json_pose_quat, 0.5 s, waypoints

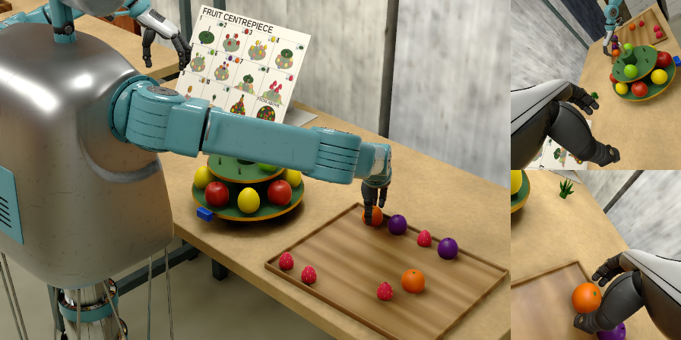R 569 -330 902, 0 0 -100, 93 37 0, 62, tips 15 8 124, 22 85 125, 4 85 125. L 459 237 1142, 0 0 -100, -53 85 -1, 70, tips 15 -4 125, 21 -89 125, 4 -90 126. Base. Camera -697 -1176 1897, 62 60 -51, 69 -73 -2
{"right": {"position": [0.569, -0.330, 0.902], "rotation": [0.000, 0.559, 0.829, -0.001], "gripper": 0.062, "thumb": [0.015, 0.008, 0.124], "index": [0.022, 0.085, 0.125], "middle": [0.004, 0.085, 0.125]}, "left": {"position": [0.459, 0.237, 1.142], "rotation": [0.001, -0.274, 0.962, -0.003], "gripper": 0.070, "thumb": [0.015, -0.004, 0.125], "index": [0.021, -0.089, 0.125], "middle": [0.004, -0.090, 0.126]}, "base": [0.000, 0.000, 0.000]}

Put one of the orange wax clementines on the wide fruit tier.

{"right": {"position": [0.569, -0.330, 0.889], "gripper": 0.058, "thumb": [0.015, 0.012, 0.124], "index": [0.022, 0.082, 0.125], "middle": [0.004, 0.082, 0.126]}, "left": {"index": [0.021, -0.088, 0.125], "middle": [0.004, -0.089, 0.126]}}
